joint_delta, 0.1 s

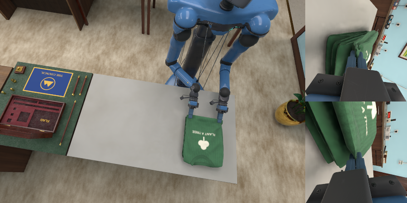R joints -36 -12 117 -42 -58 -42, 501 -71 90, 88 -8 -48, 47 -4 88, 6. L joints -11 -17 121 -7 -43 98, 520 153 90, 87 -7 -48, 48 -4 88, 7. Torso joints 611. Base. Camera 945 -387 1396, -39 1 -92, -7 100 4

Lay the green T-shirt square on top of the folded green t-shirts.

R492491497481509520496 L501488496498526504498 B500500500
